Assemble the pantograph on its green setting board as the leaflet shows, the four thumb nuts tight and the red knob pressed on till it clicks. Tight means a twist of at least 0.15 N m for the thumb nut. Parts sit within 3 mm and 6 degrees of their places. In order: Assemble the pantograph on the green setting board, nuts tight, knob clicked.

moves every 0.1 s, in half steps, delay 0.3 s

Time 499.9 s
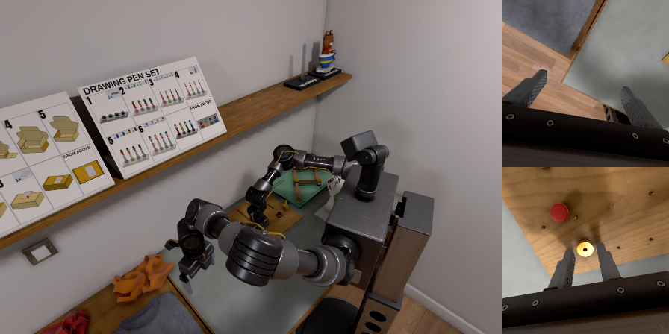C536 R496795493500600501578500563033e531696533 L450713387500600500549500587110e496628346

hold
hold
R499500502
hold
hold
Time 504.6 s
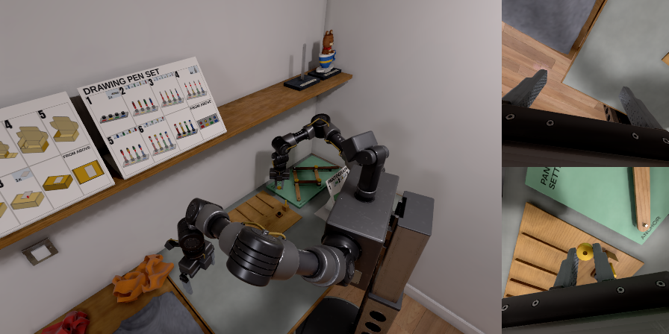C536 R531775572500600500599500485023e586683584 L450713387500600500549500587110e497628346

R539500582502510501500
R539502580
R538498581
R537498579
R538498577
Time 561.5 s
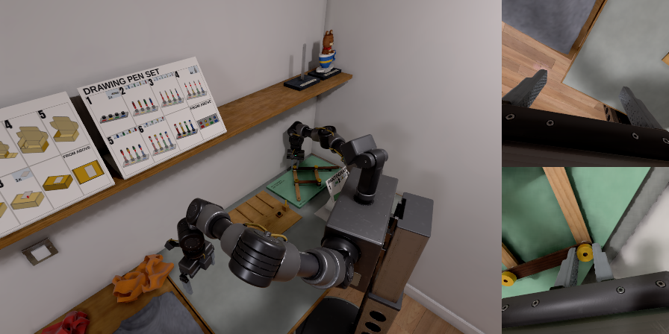C536 R560787634500600499401500516022e595702588 L450713387500600500549500587110e498630346

hold
hold
hold
hold
hold
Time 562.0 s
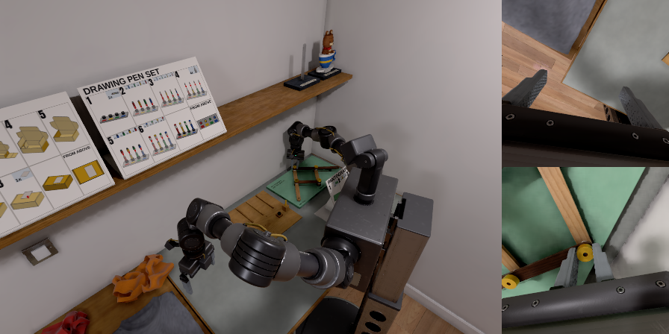C536 R560787634500600500402500520023e596702588 L450713387500600500549500587110e498630346

R500500500500504500515
R500500500500502500511
R500500500500502500500
hold
hold
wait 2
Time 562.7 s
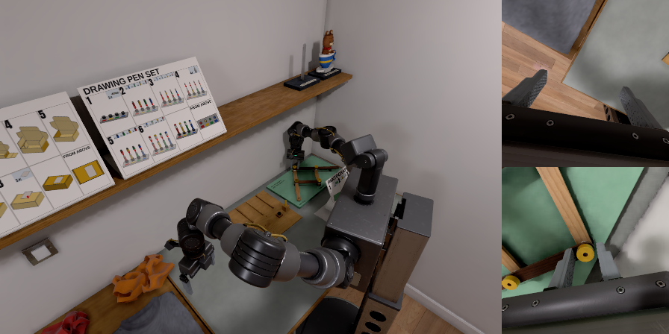C536 R560787634500600500402500521034e595703588 L450713387500600500549500587110e498630346

hold
R500496500
R500492500
R501486498
R501480498
R501474498
R497470496500496500500
R494470486500490500500e516470504
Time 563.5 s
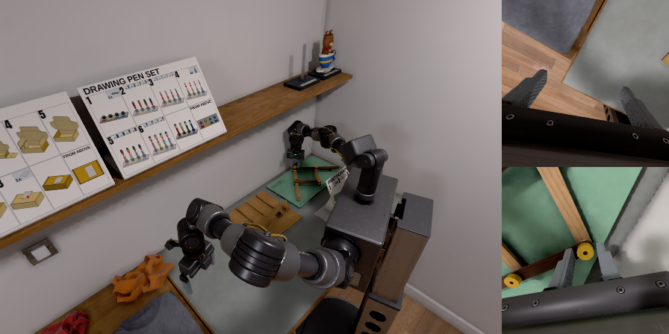C536 R560785633500600500402500521034e596701588 L450713387500600500549500587110e498630346

R488470474500482500500
R483472458500474500500e529460505
R480476445500468500500e528462503
R478482433498464499500
R478490428498462499500e520476501
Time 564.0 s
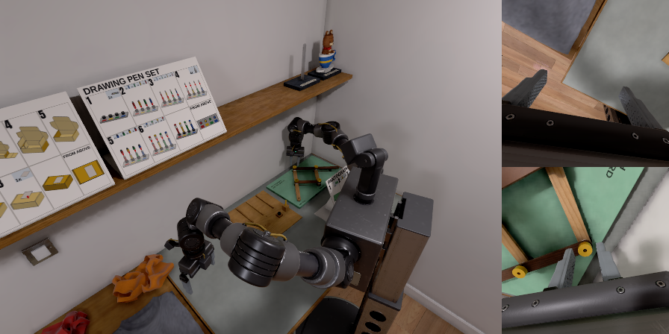C536 R558778629500600500401500511034e601695589 L450713387500600500549500587110e498630346

R472494426500460500500
R473498424500458500500e504480500
R473498424500458500500
R472498426497460501500
R473502424497460501500
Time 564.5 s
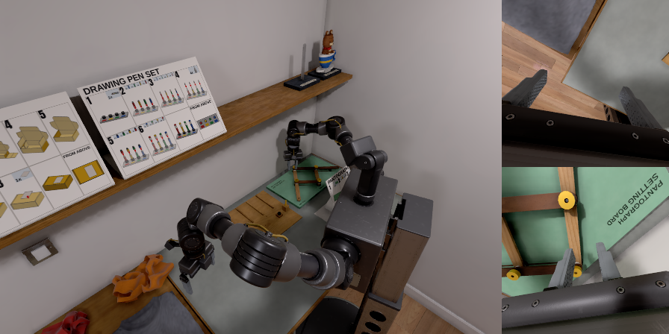C536 R552776612501600500402501478034e605689589 L450713387500600500549500587110e498631347

R473500424498460499500
R474500422500460500500
R472500421500460500500e474490494
R472500421500458500500
R471498423498458499500
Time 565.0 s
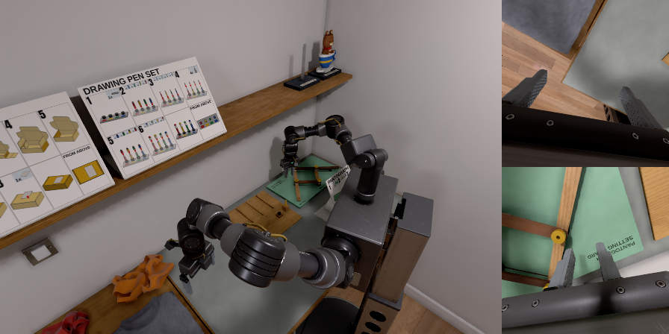C536 R545776593501600500415501447034e602687589 L450713387500600500549500587110e498630346

R473500424498460499500
R474500422498460499500
R474500422500460500500
R473498424499460502503e454490484
R473500424499460502500
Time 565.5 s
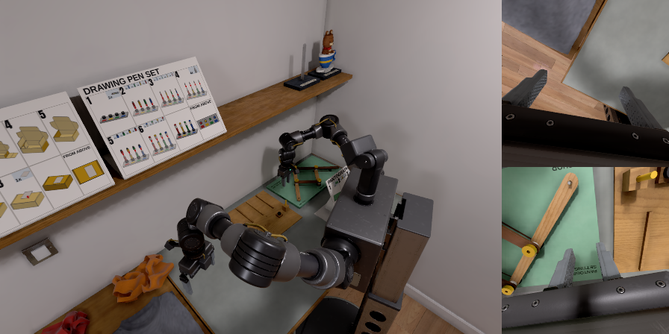C536 R539776574501600500439501421034e593686587 L450713387500600500549500587110e498630346

R473500424498460499497
R473500424498460499500e443490476
R474500427500460500500e441476471
R477502430500466500500
R484508434500474500500
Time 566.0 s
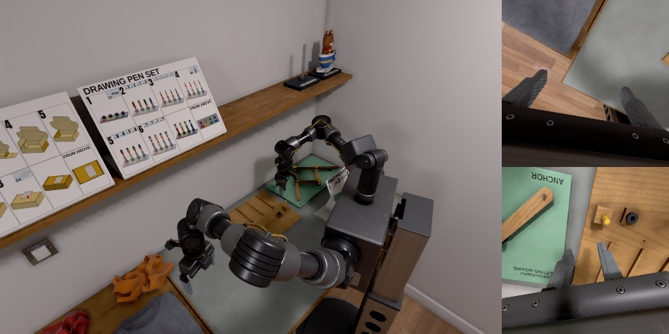C536 R532776556501600500469500405032e581684582 L450713387500600500549500587110e498630346

R487512442498484499500
R490518453499490502500e465506480
R494520463
R497522470
R498524477
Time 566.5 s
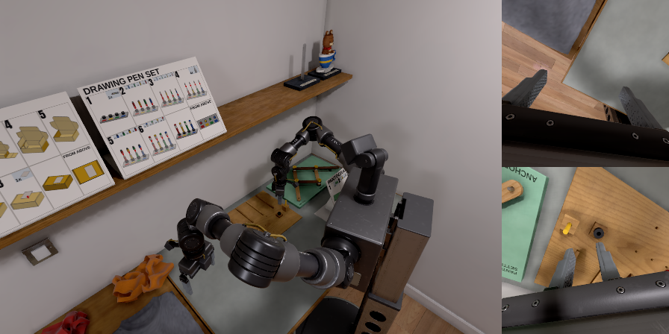C536 R528778541501600500488500401032e569683576 L450713387500600500549500587110e498630346

R500526487
R500526496
R500524500e499526502
R500516500
R500510500
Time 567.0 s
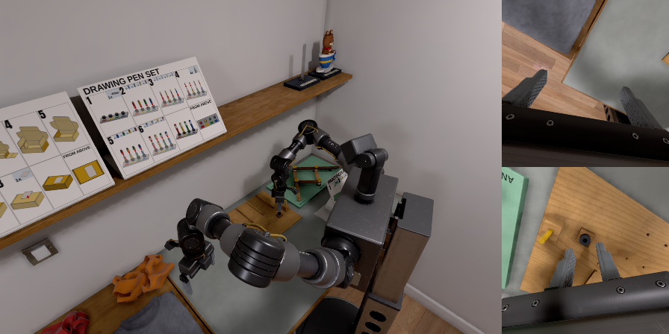C536 R527784536500600500489500401032e565687574 L450713387500600500549500587110e498630346

hold
hold
hold
hold
R502502501
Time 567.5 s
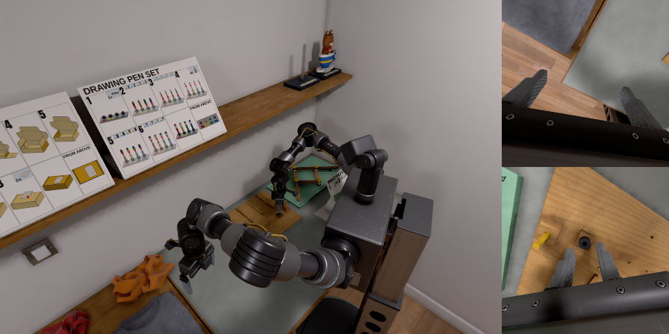C536 R527786536500600500489500401032e565689574 L450713387500600500549500587110e498630346

R502504501
R500508500
R499510502
R499512502
R499512502
R500512500
R500510500
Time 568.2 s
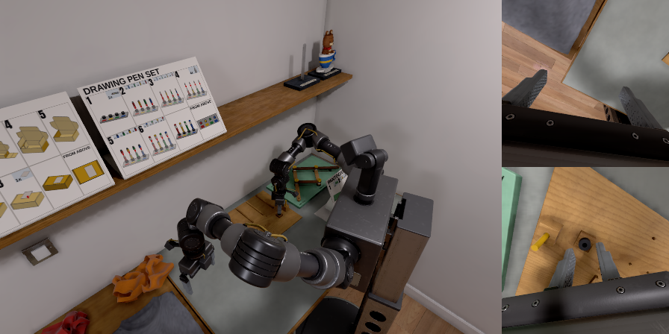C536 R527788536500600500489500401032e565691574 L450713387500600500549500587110e498630346

R500510500
R500512500
R500512500
R500512500
R500510500
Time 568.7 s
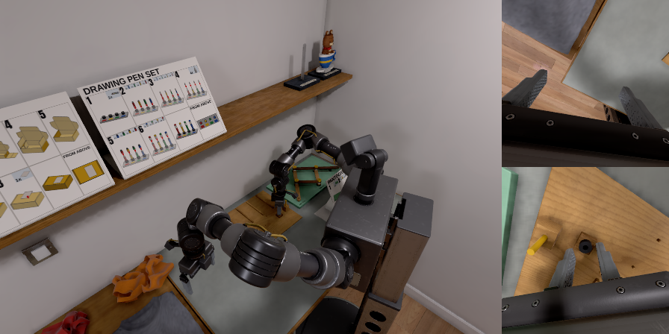C536 R527791536500600500489500401032e565693574 L450713387500600500549500587110e498630346

R500512500
R500508500
R500506500
hold
hold
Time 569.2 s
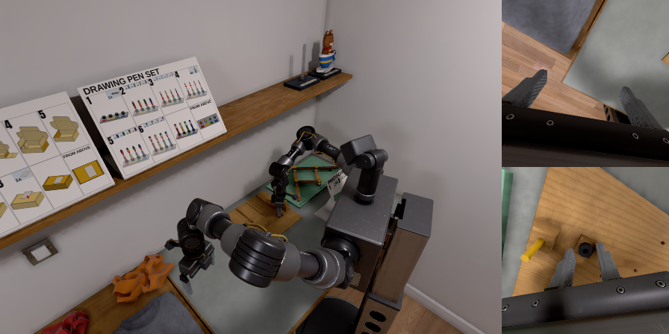C536 R527794536500600500489500401032e564695574 L450713387500600500549500587110e498630346

hold
R502500501498500499468
hold
R500500500
hold
hold
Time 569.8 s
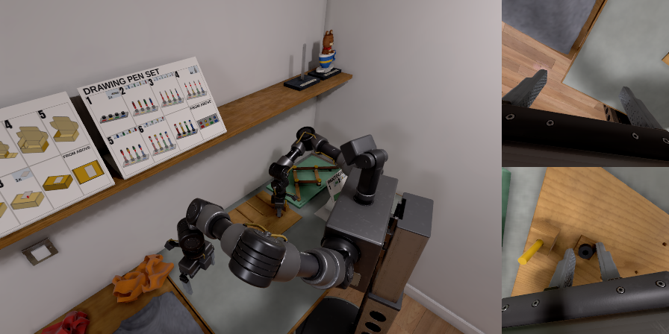C536 R527794536500600500489500401032e565695574 L450713387500600500549500587110e498630346

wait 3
R500498500
R500496500
R500492500
R502492501
R500490500
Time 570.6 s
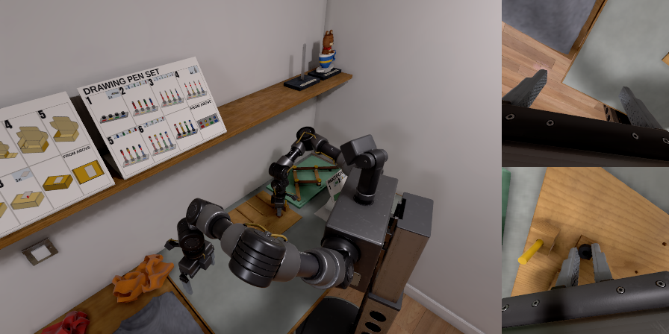C536 R527794536500600499489500401020e565695574 L450713387500600500549500587110e498630346

R500490500
R500490500
R500490500
R500490500
R500490500
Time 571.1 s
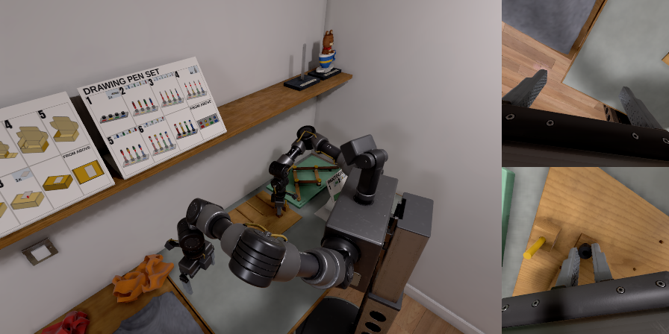C536 R527792536500600500489500401020e565694574 L450713387500600500549500587110e498630346

R501492498
R501494498
hold
hold
hold
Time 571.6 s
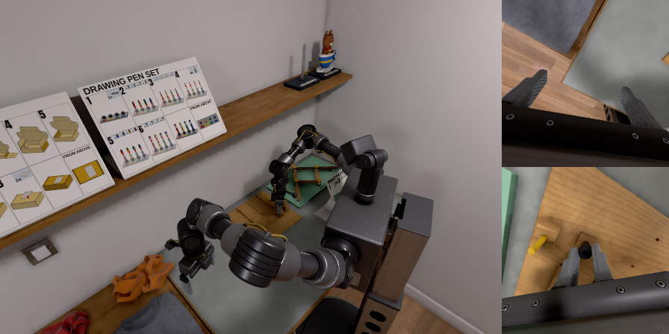C536 R527790536500600500489500401020e565692574 L450713387500600500549500587110e498630346

R502496501 L500496500
R500482500e498480499 L500482500e500482500
R500464500e496462498 L500464500e500464500
R500448500e496448498 L502448501e502450501
R502444501e500448500 L503444499e504450502
R500448500e500450500 L500448500e502452501
R500452500e498452499 L500450500e500452500
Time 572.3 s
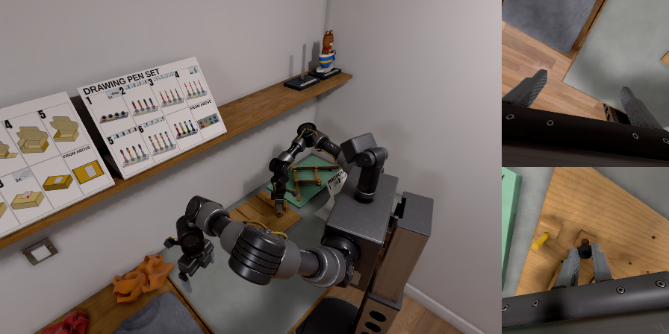C536 R527785536501600500489500401020e565686574 L450708387500600500549500587110e498625347

R500458500e498456499 L500458500e498454499
R500468500e496466498 L500470500e495462497
hold
L500498500
hold
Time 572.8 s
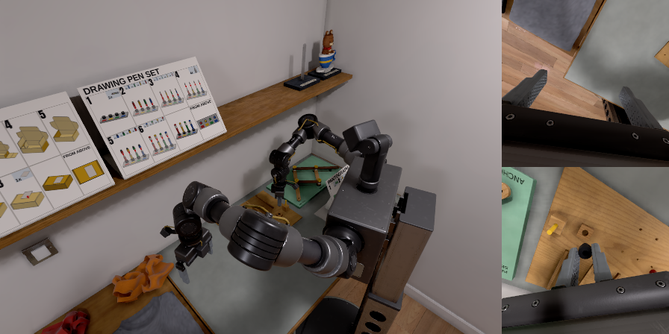C536 R527773536500600500489500401020e565675574 L450696387500600500549500587110e498613347

hold
hold
R504500504
R507500508
R514500516500502500500
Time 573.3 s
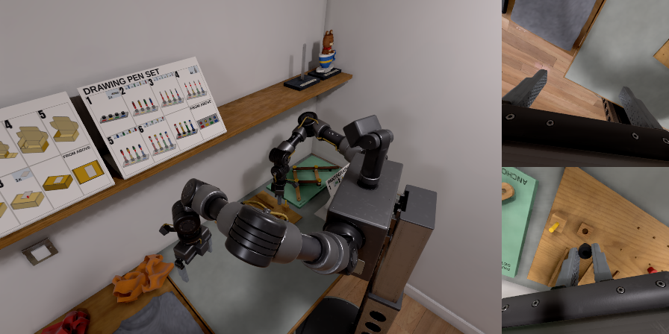C536 R527772536500600499489500401020e565674574 L450696387500600500549500587110e498613346

R521500526
R529500537500502500500
R533500541500504500500
R538500546
R543500548501504498500
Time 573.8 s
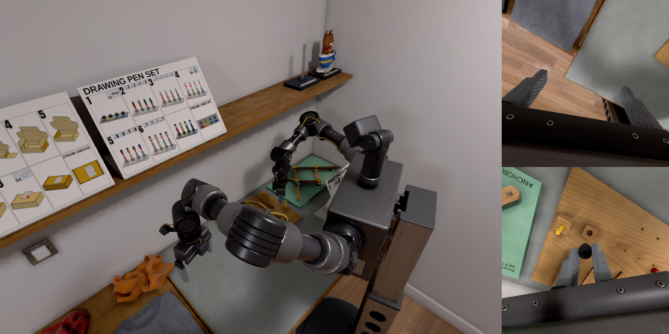C536 R530772540500600500488500401020e570675578 L450696387500600500549500587110e498613346

R548500551501504498500
R551500555500506500500e565494526
R556502557500508500500
R563502558500508500500
R565504557500508500500
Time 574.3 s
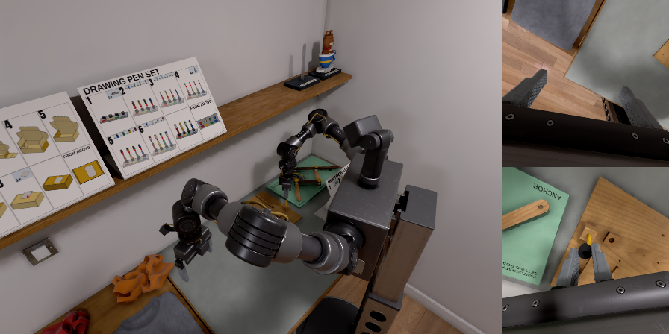C536 R540772551501600500485500401020e584674584 L450696387500600500549500587110e498613346

R566504560500508500500
R564504559500508500500
R564502559502508501500e582500510
R564502559503508499500
R564502559501508498500
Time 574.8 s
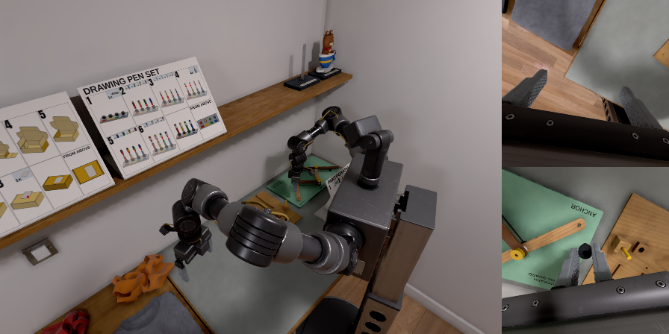C536 R555773566501600499478499402020e605675590 L450696387500600500549500587110e498613346

R564502559500508500500
R566504560500508500500
R566504560500508500500e574504495
R564502559501508498500
R564502561500508500500
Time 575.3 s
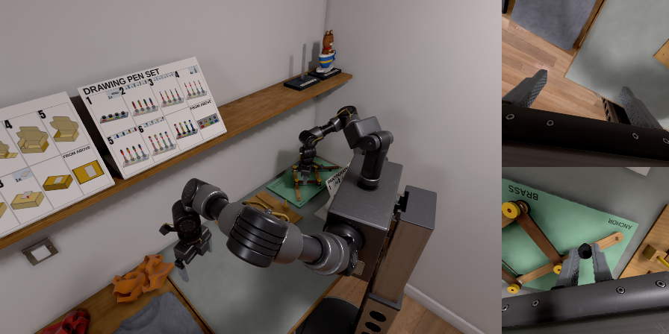C536 R571774580500600500472500404020e625677590 L450696387500600500549500587110e498613347

R564504559502508501500
R566502560502508501500
R566502560501508498500
R565502562501508498500
R566502560500508500500
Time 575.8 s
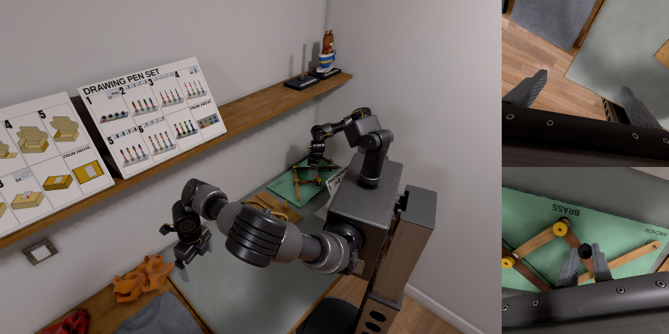C536 R587774594500600500465500406020e642678588 L450696387500600500549500587110e498613346

R564502559500508500500
R564502559500508500500
R563504558503508499500
R564504556503508499500
R562504555501508498500
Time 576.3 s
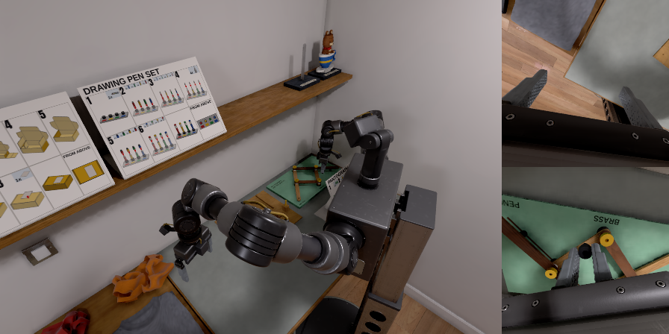C536 R603775609500600499459499409020e652680585 L450696387500600500549500587110e498613346

R558502554500508500500
R553502546
R545502540502504501500
R538502532
R533502528
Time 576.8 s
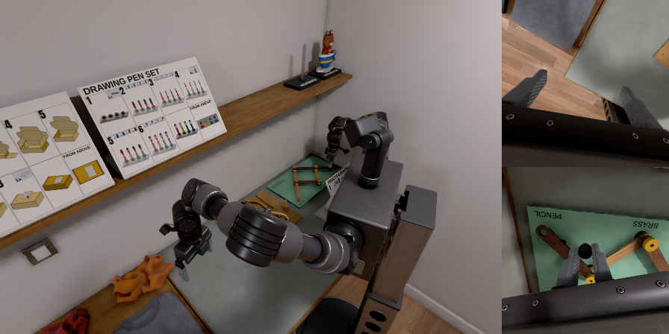C536 R618776623500600499453499412020e656682583 L450696387500600500549500587110e498613346

R529502523
R528502521
R522502518
R520502514
R513502511
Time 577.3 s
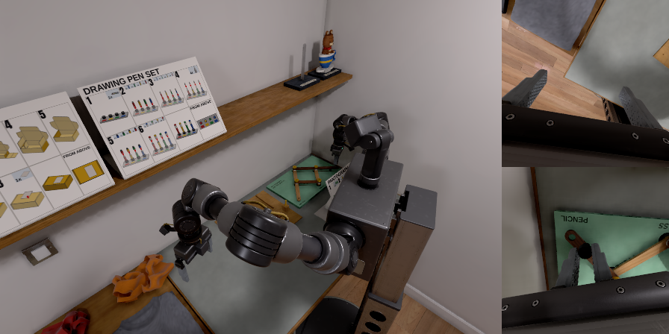C536 R627776630500600500452500412020e656682583 L450696387500600500549500587110e498613346

R508500506
hold
hold
hold
R500502500
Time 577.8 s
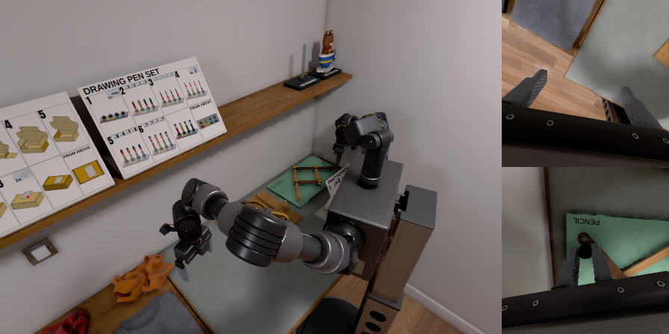C536 R630777633500600500452500412020e655682583 L450696387500600500549500587110e498613346

R500504500
R500508500
R500510500
R500512500
R500512500
R500510500
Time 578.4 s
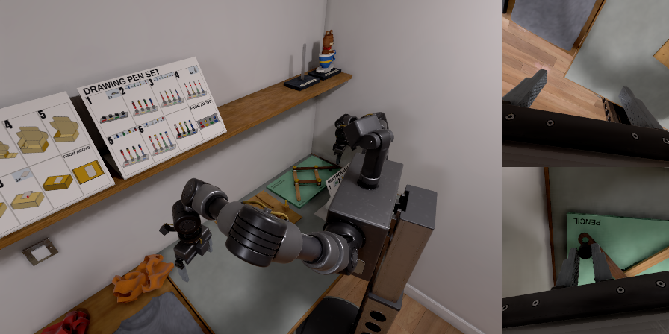C536 R630778633500600500452500412020e654682584 L450696387500600500549500587110e498613346

R500510500
R500510500
R500510500
R499508502
R500506500
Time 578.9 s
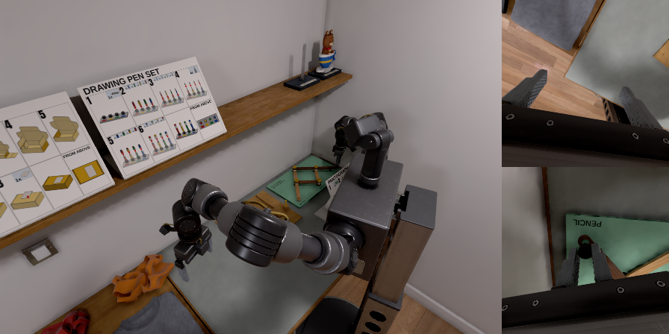C536 R630781633500600500452500412020e653683584 L450696387500600500549500587110e498613346

hold
hold
R500500500
hold
hold
hold
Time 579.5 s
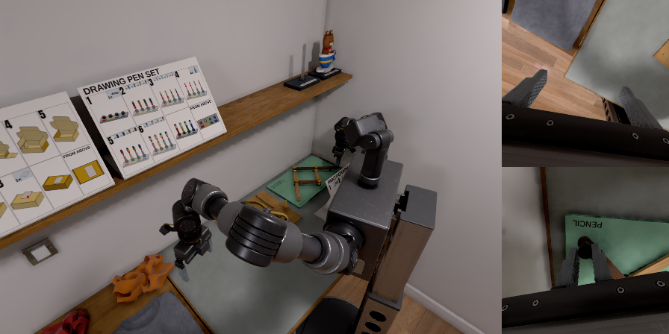C536 R630782633500600500452500412020e653683584 L450696387500600500549500587110e498613346

R500500500
R500502500
R500504500
R500504500
R498504499
R498504499
R500504500
R500504500
